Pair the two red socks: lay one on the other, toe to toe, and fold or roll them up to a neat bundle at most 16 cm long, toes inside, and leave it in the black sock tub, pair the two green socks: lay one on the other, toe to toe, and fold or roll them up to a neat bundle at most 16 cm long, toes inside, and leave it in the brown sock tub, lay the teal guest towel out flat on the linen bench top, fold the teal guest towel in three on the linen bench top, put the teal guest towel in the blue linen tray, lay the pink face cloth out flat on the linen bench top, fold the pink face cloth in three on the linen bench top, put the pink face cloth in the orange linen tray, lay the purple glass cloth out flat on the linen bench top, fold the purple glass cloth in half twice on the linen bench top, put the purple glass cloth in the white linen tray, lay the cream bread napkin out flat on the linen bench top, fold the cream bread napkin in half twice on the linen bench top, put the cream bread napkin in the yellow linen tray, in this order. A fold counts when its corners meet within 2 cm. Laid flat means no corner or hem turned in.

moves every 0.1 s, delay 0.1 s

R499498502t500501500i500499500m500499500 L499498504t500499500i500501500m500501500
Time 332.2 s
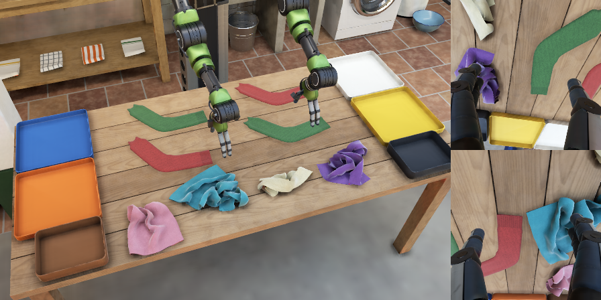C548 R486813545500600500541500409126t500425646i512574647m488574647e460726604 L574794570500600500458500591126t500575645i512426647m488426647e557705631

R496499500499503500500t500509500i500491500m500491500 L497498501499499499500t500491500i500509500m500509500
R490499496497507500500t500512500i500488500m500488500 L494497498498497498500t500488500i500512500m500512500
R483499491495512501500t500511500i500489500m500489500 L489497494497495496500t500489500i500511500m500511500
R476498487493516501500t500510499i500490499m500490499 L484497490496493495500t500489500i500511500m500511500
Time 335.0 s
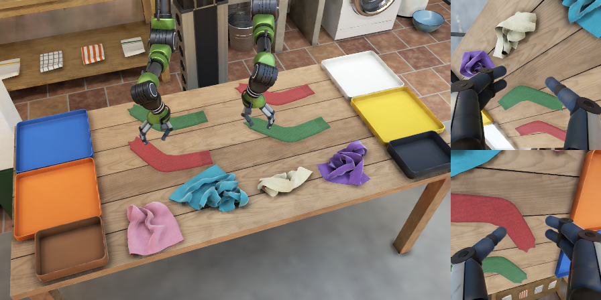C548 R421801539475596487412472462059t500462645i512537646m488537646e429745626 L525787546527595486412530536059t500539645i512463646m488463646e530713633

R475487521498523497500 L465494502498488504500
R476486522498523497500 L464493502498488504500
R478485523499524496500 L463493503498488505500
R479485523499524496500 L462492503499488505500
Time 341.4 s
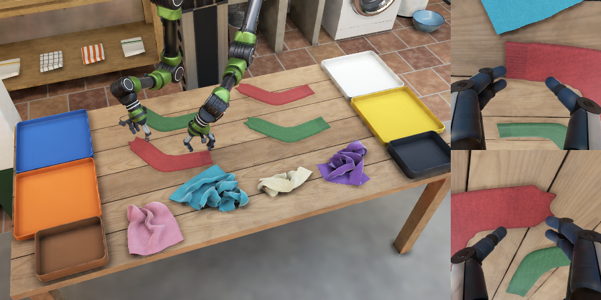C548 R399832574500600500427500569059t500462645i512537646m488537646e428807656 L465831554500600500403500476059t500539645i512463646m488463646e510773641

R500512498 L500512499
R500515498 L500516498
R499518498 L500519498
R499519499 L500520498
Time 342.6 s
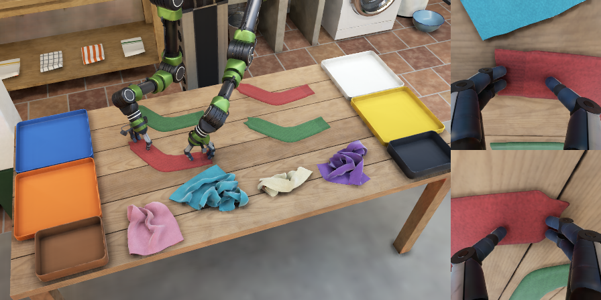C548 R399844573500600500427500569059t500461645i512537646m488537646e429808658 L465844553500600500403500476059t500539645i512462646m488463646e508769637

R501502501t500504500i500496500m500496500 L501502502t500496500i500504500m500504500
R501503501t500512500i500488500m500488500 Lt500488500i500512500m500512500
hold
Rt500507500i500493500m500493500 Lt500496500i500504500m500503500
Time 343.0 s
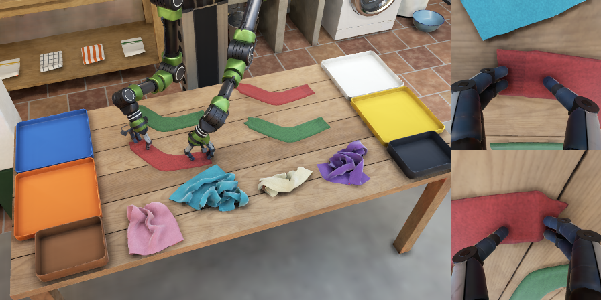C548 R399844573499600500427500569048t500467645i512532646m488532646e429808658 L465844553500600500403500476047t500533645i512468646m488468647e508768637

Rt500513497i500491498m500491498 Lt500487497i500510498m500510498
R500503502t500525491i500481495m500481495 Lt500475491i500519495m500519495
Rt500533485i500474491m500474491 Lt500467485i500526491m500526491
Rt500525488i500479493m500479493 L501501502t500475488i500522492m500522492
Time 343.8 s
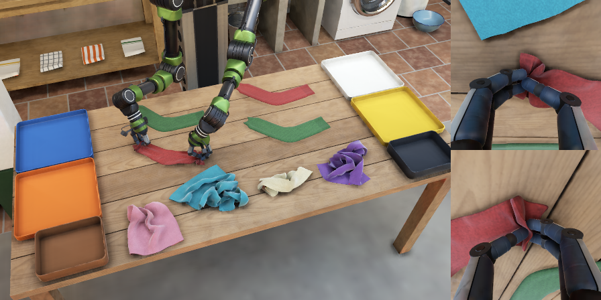C548 R399845573500600500427500569000t500495639i512509643m488510643e429808658 L465845553500600500403500476000t500503637i512493642m488494642e509769637

Rt500495504i500502502m500501502 Lm500496503
Rt500496503i500503502m500502502 Lt500505503i500497502
Rt500496503m500503502 Lt500504503i500497502m500497502
Lt500505503
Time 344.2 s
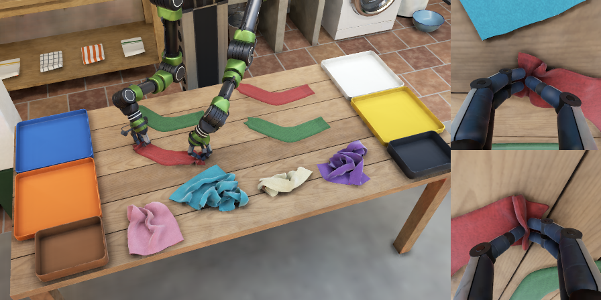C548 R399845573500600500427500569004t500490643i512511645m488511645e429808658 L465845553500600500403500476001t500508642i512490644m488490645e509769637

Ri500502501
R500501501 Li500498501
hold
Rt500505498i500496499m500496499 Lt500496499i500504499m500504499
Rt500515492i500488495m500488495 Lt500486493i500512495m500512495
Rt500525485i500480490m500480490 Lt500477486i500520490m500521490
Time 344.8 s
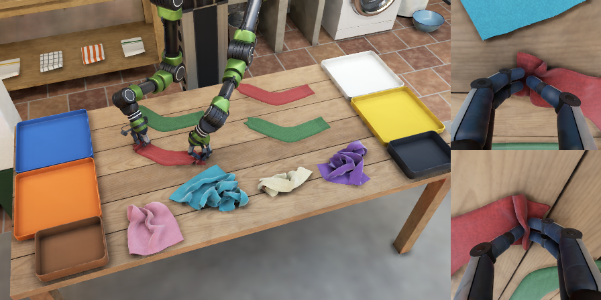C548 R399845573500600500427500569003t500491643i512510645m488510645e429808658 L465845553500600500403500476000t500508643i512491645m488490645e509769637

Rt500523485i500480490m500481490 Lt500478485i500520490m500520490
Ri500482491m500482491 Lt500480487i500518491
Rt500522487
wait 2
Li500518491
hold
R500500500
hold
Lt500480488
hold
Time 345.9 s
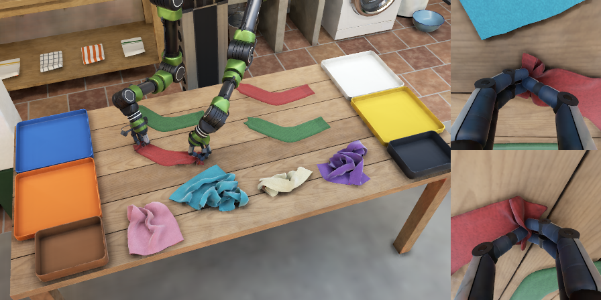C548 R399845573500600500427500569000t500494641i512507643m488507643e429808658 L465845553500600500403500476000t500503640i512495644m488497643e509769637

hold
Lt500480487
R501499501 L501499501i500518490
R501494501e500494499 L501494501e499491498
R501487501e500486499 L501487501e499484498
R500479501i500482491e499479499 L501479502t500480487e500477499
R500472502e499474499 L500471502i500518490m500516492e500474500
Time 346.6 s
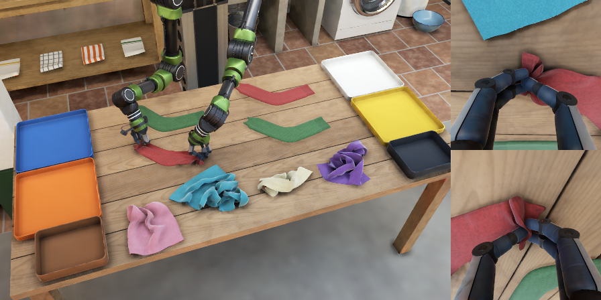C548 R399843572500600500427500569000t500495641i512507643m488507643e429807658 L465843553500600500403500476000t500501640i512495644m488498643e508767637

R500466502e499472498 L500466502e500474501
R500467502e499472498 L500466502e500472500
R500469501e499472498 L501468502t500481488e500471499
R500471501e499472498 L501470502e500470499
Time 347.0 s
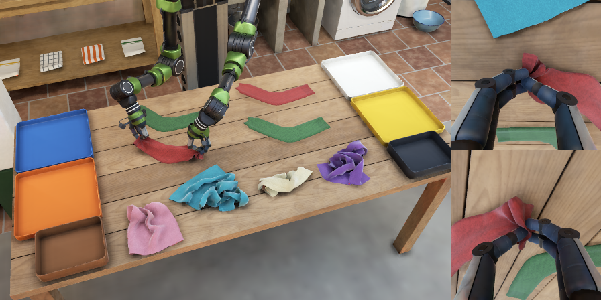C548 R399833573500600500427500569000t500495641i512507643m488507643e429798658 L465833553500600500403500476000t500501640i512495644m488498643e509760637

R501471501e499472498 L501471501e500470498
R501472501e499472499 L501472501i500519490e499470498
R501472501e499472499 L501472501m500516491e499470498
R500472501e499472499 L500472502t500480487e499470498
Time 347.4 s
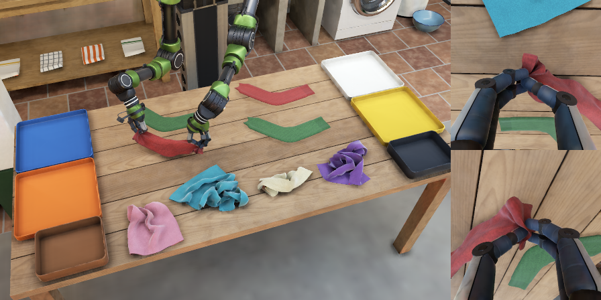C548 R399824573500600500427500569000t500495641i512507643m488507643e429789658 L465824553500600500403500476000t500501640i512496644m488498643e509751637

R500471501e499472498 L500471502e499470499
R500472501e499472499 L500472502e499470498
R500471501e499472499 L501471502e500470499
R501471501e499472499 L501471502e500470499
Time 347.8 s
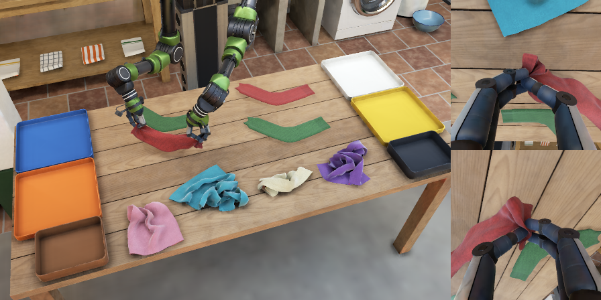C548 R399815572500600500427500569000t500495641i512507643m488507643e429781658 L465815553500600500403500476000t500501640i512496644m488498643e509742637

R501472502e499472499 L501471502e500469498
R501476502e500472500 L501475502e499467497
R500483502e500477500 L501482502e499471496
R500490501
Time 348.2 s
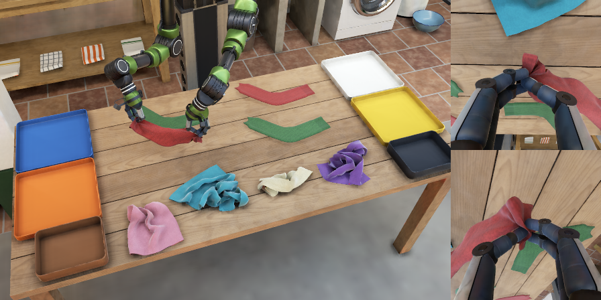C548 R399807573500600500427500569000t500495641i512507643m488507643e429772658 L465807553500600500403500477000t500501640i512496644m488498643e509733637

hold
hold
hold
hold
hold
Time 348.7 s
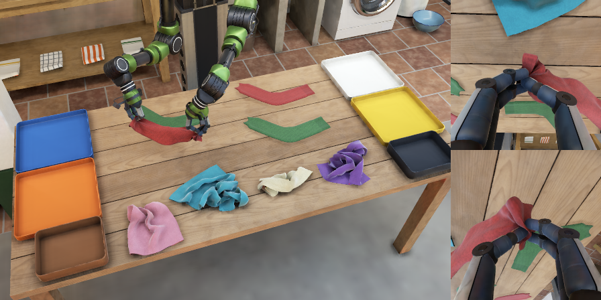C548 R399806572500600500427500569000t500495641i512507643m488507643e429768658 L465805553500600500403500476000t500501640i512496644m488498643e509729637

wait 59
B500501500
B498506500
R501499502 B495515500
B492525500
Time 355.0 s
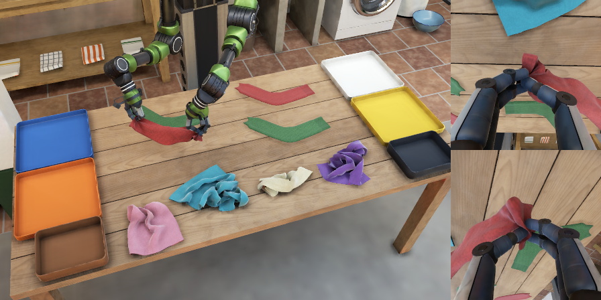C548 R399806573500600500427500569000t500495641i512507643m488507643e430768659 L465806553500600500403500476000t500501640i512496644m488498643e509729638

B490533500
B487541500
L502497503 B485548500
B483554500
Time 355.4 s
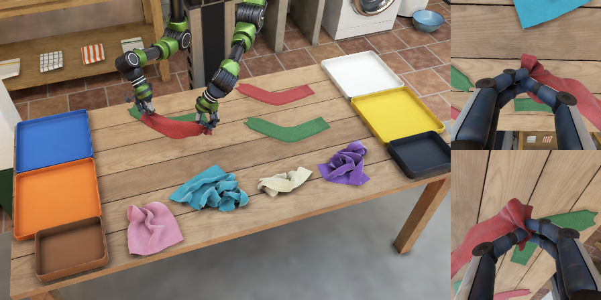C548 R411806583500600500427500569000t500495641i512507643m488507643e441768669 L476805563500600500403500476000t500501640i512496644m488498643e520730648

B482559500
B481562500
B480564500
B480564500
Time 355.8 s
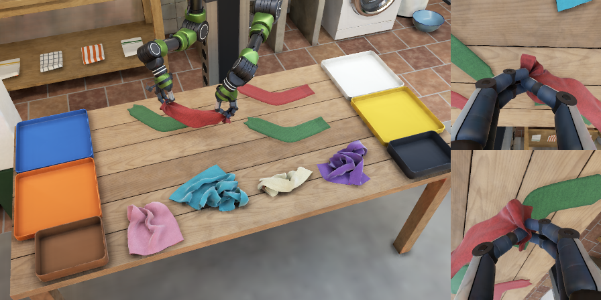C548 R430806601500600500427500569000t500495641i512507643m488507643e460768686 L496805581500600500403500476000t500501640i512496644m488498643e540729665

B481563500
B481561500
B482558500
B484553500
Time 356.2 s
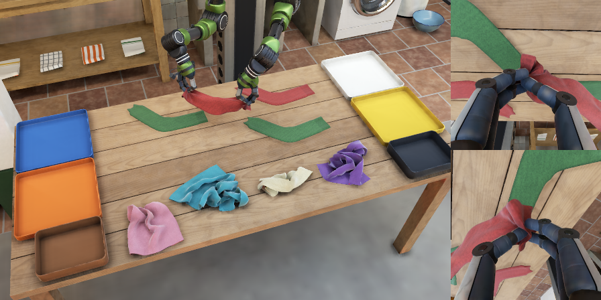C548 R453805620500600500427500569000t500495641i512507643m488507643e482768706 L518805600500600500403500476000t500501640i512496644m488498643e562728684

B486546500
B488539500
B490531500
B493523500
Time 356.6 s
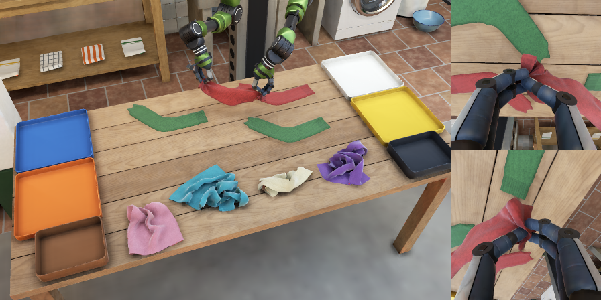C548 R469805635499600500427500569000t500495641i512507643m488507643e498768720 L535805615500600500403500476000t500501640i512496644m488498643e578728699

B496513500
hold
hold
B500500500
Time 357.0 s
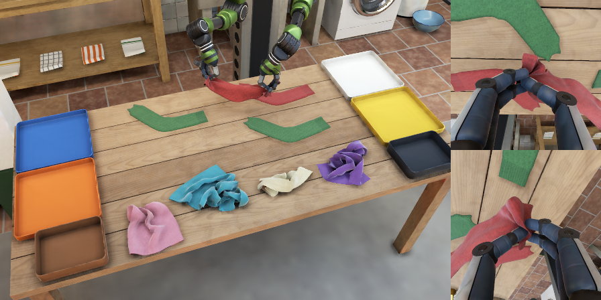C548 R474805640499600500427500569000t500495641i512507643m488507643e503768725 L540805620500600500403500476000t500501640i512496644m488498643e583728703

hold
Rt500522486
hold
hold
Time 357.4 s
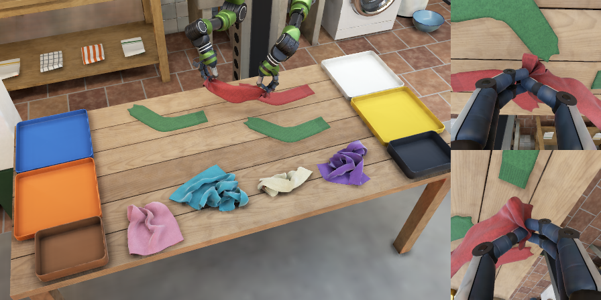C548 R473806639500600500427500569000t500495641i512507643m488507643e504768725 L539805619500600500403500477000t500501640i512496644m488498643e583729703

hold
hold
hold
hold
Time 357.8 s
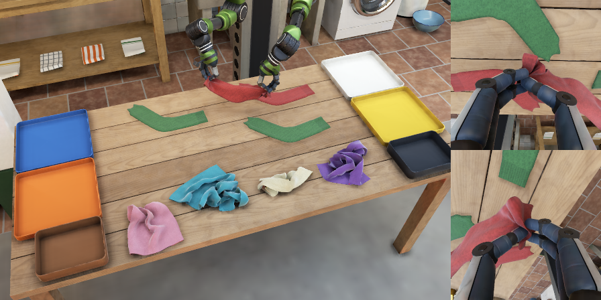C548 R474806639500600500427500569000t500495641i512507643m488507643e504768725 L540805619500600500403500476000t500501640i512496644m488498643e583728703

hold
hold
hold
hold
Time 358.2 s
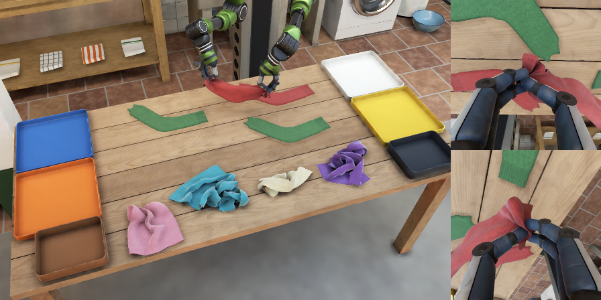C548 R474805639500600500427500569000t500495641i512507643m488507643e504768725 L539805619500600500403500476000t500501640i512496644m488498643e583729703

hold
hold
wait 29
R510501503500499500500 L508501506500499500500
R521503505500498500500 L517503511500498500500
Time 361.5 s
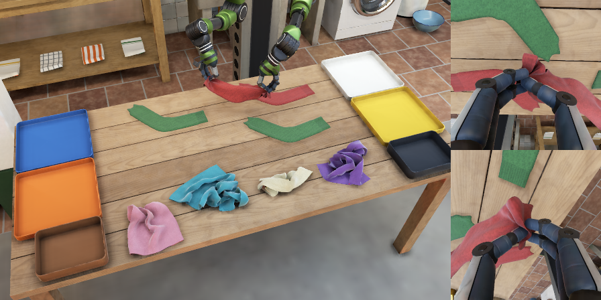C548 R474806639500600500427500569000t500495641i512507643m488507643e504768725 L539805619500600500403500476000t500501640i512496644m488498643e583729703

R535506507500496500500 L529506517500496500500
R545507508500495500500 L537507522500494500500
R551509509500494500500 L543509525500493500500
R554510509499493500500 L544510526500493500500
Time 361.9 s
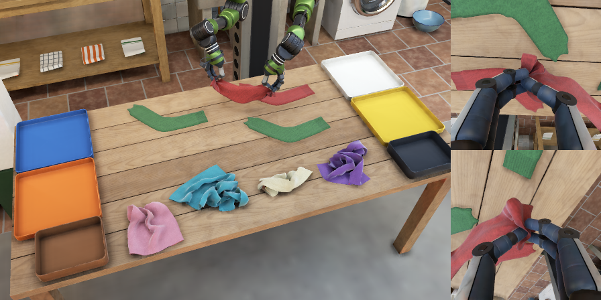C548 R483807641499600500425499566000t500495641i512507643m488507643e506768729 L546807623500600500404500473000t500501640i512496644m488498643e588738710

R555511510499493500500 L545511526500494500500
R556511510499493500500 L544511526500494500500
R556511510500493499500 L545511525500493500500
R556510511500493499500 L544510525500493500500
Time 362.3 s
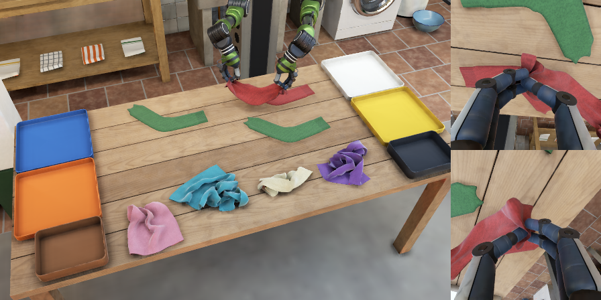C548 R500811643499600500420499560000t500495641i512507643m488507643e509768737 L561811631500600500406500466000t500501640i512496644m488498643e596750722

R552509510500494499500 L542509524500494500500
R547508509500494499500 L539508522500494500500
R539506508 L532507518500495499500
R530505506499496499500 L525506514
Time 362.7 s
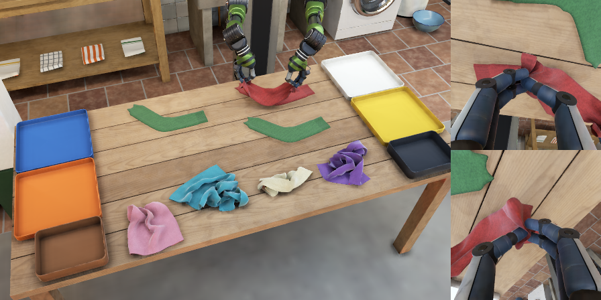C548 R517814646499600500416499555000t500495641i512507644m488507643e508768742 L574814639499600500409499459000t500501640i512496644m488498643e602757732

R519503504 L516503509
L508501505500499500500
L503500503
R501499502500500500500
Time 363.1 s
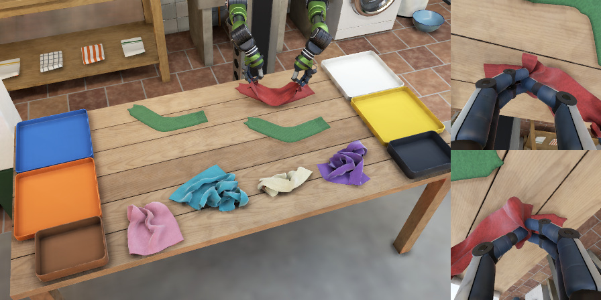C548 R525816648499600500414500552000t500495641i512507644m488507643e507767743 L580815642500600500410500457000t500501640i512496644m488498643e604759736

hold
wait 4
L500500500
hold
hold
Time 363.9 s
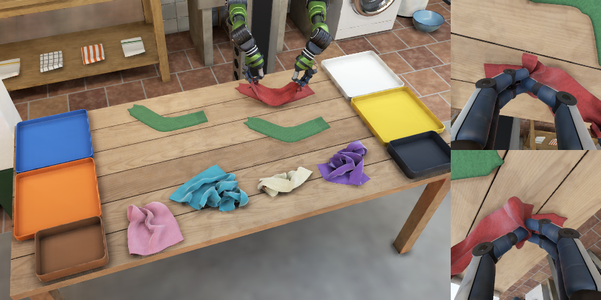C548 R525816648500600500414500552000t500495641i512507644m488507643e506767743 L581816642500600500410500456000t500501640i512496644m488498643e604759736

L500499501
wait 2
R501504502 L500504503
R502509503 L501509504
R504516505 L502516506
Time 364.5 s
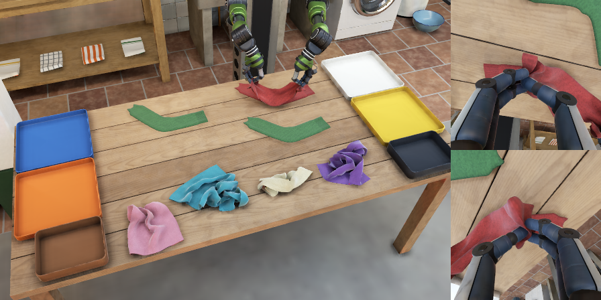C548 R525816648500600500414500552000t500495641i512507644m488507643e506767743 L580816642500600500410500456000t500501640i512496644m488498643e604759736

R505520508 L502521509
R504522512 L502523512
R503522515 L502522515
R502522518 L502521518
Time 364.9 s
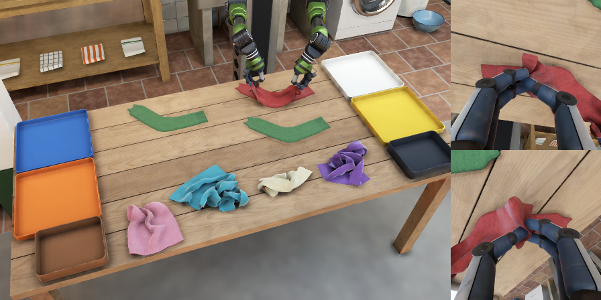C548 R526823650499600500414500552000t500495641i512507644m488507643e506767745 L581823645500600500410500456000t500501640i512496644m488498643e604760738

R502521518 L503521519
R501521520 L503520520
R502520520 L503520521
R502520521 L503519521
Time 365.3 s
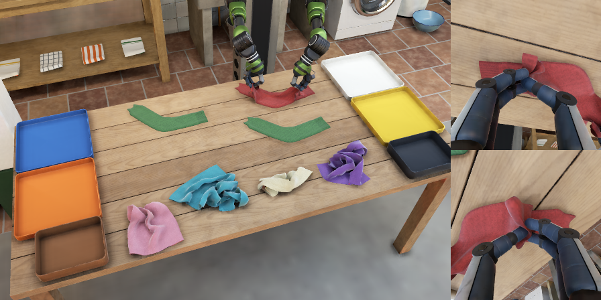C548 R527830656499600500414500552000t500495641i512507644m488507643e506766750 L582830650500600500410500456000t500501640i512496644m488498643e605762743

R502520521 L503519521
R502520521 L502519521
R502519520 L502520520
R502515515 L502519519
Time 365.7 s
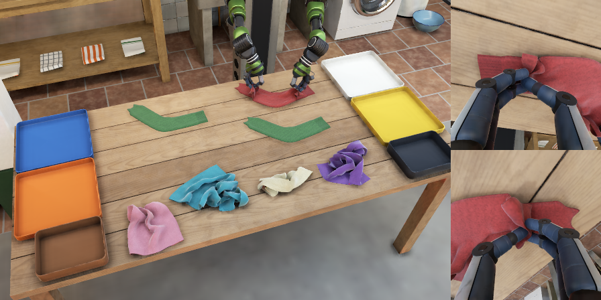C548 R527836662499600500414500552000t500495641i512507644m488507643e505765756 L582836657500600500410500456000t500501640i512496644m488498643e605764749

R501509510 L502518517
L501512512
hold
hold
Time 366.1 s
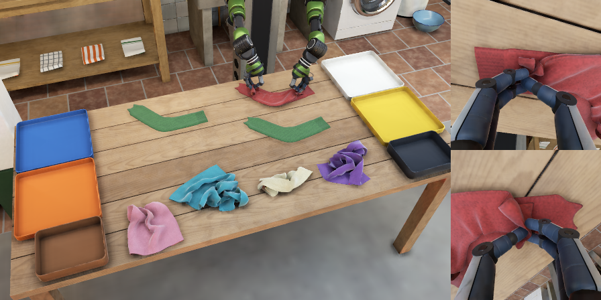C548 R527839665499600500414500552000t500495641i512507644m488507643e504764758 L583841662500600500410500456000t500501640i512496644m488498643e606765753

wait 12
L501499501
R502499500 L502499500 B499499500
R504499500 L504500500 B498498500
R506499499 L506500499 B496496500
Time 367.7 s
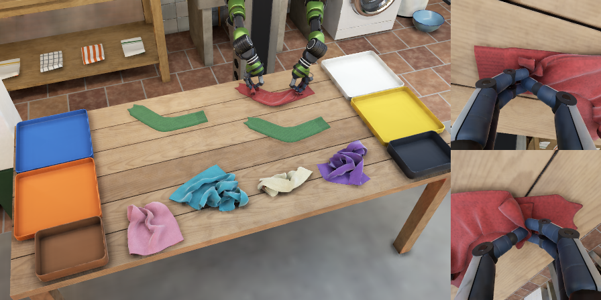C548 R527839665499600500414500552000t500495641i512507644m488507643e504764758 L583842662500600500410500456000t500501640i512496644m488498643e605765753

R507500499 L507499499 B495495500
R509500498 L509499498 B494493500
R511500497 L511499497 B494492500
R514499496 L514500496 B493491500
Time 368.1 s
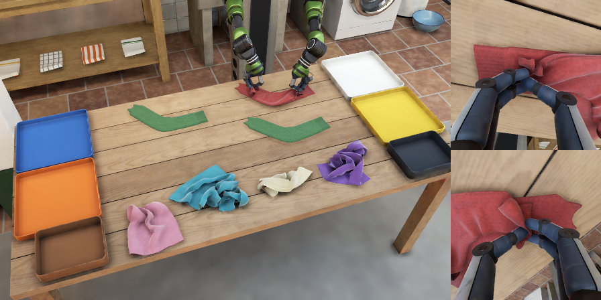C548 R527839666499600500414500552000t500495641i512507644m488507643e500764758 L582842662500600500410500456000t500501640i512496644m488498643e603765754

R515500495 L516500495 B492491500
R517500495 L517500496 B491490500
R518499496 L518499496 B490489500
R519499495 L519499495 B490489500
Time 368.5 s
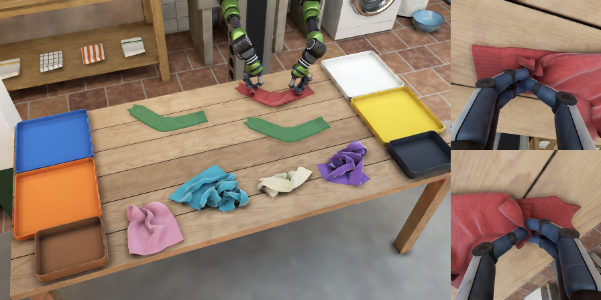C548 R526840665499600500414499552000t500495641i512507644m488507643e494765757 L582842662500600500410500456000t500501640i512496644m488498643e599765754

R520499495 L519499494 B490489500
R521499494 L521499494 B489488500
R521499494 L521500494 B489488500
R521499494 L521499494 B490488500
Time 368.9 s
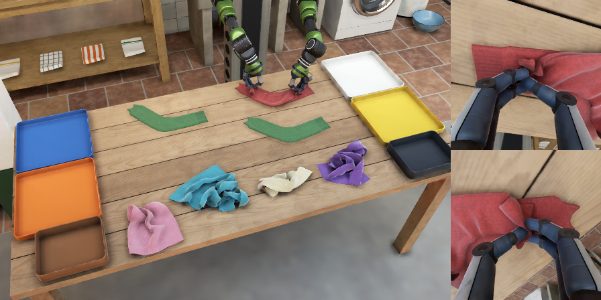C548 R526840666499600500414499552000t500495641i512507644m488507643e486766755 L582842662500600500410500456000t500501640i512496644m488498643e594764754

R520499495 L520499494 B490488500
R520500495 L520499494 B490488500
R519499495 L519499495 B490489500
R518499495 L518500496 B491490500
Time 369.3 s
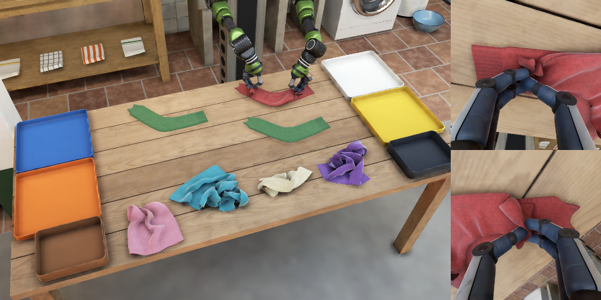C548 R526840665499600500414499552000t500495641i512507644m488507643e479767753 L582842662500600500410500456000t500501640i512496644m488498643e589763753

R517499495 L517500496 B492491500
R516499496 L515499496 B493492500
R513500497 L514499496 B494493500
R512500498 L511500497 B495494500
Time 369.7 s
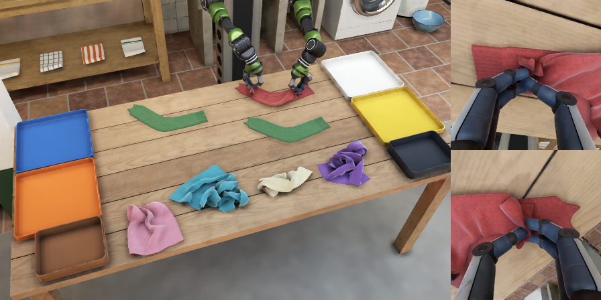C548 R526839665499600500414500552000t500495641i512507644m488507643e474767751 L582842662500600500410500456000t500501640i512496644m488498643e586762752

R509499498 L509500498 B495495500
R507499498 L507499499 B496497500
R505499500 L505499500 B498498500
hold
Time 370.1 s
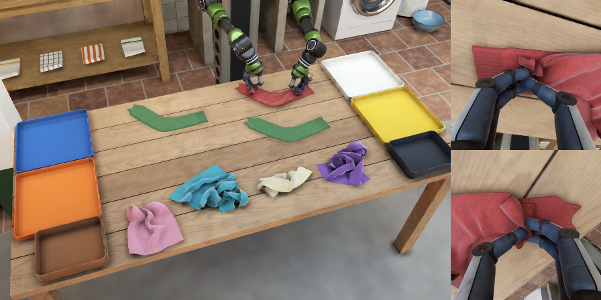C548 R527840665499600500414500552000t500495641i512507644m488507643e472768750 L582842662500600500410500456000t500501640i512496644m488498643e584762752

L502500500
hold
hold
hold
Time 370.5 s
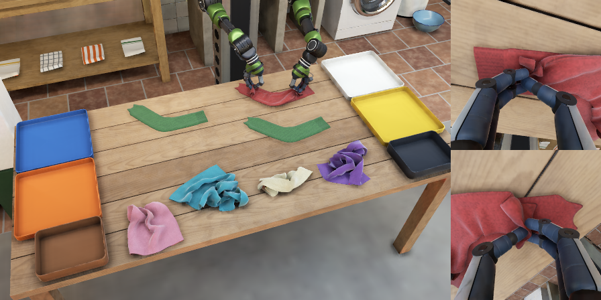C548 R527840665499600500414500552000t500495641i512507644m488507643e472768749 L583842662500600500410500456000t500501640i512496644m488498643e584762751

R499499501
hold
hold
hold
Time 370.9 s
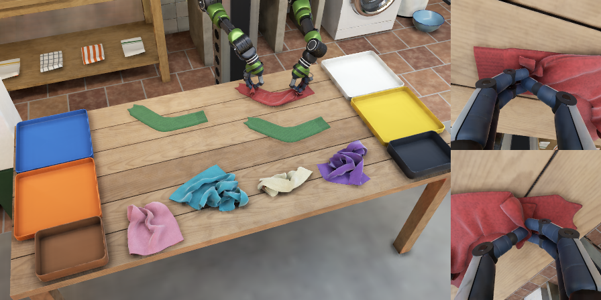C548 R527839665500600500414500552000t500495641i512507644m488507643e472768749 L583842662500600500410500456000t500501640i512496644m488498643e584762751

R501504504 L500501502
R501508507 L501503503
R501511510 L501505504
R502512510 L502505503
hold
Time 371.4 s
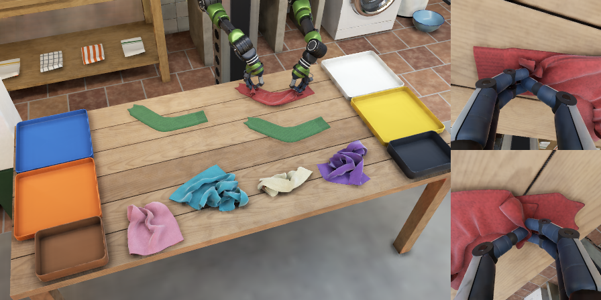C548 R528842667499600500414500552000t500495641i512507644m488507643e472768750 L583843662500600500410500456000t500501640i512496644m488498643e584762751

R501505504
hold
hold
L500500502
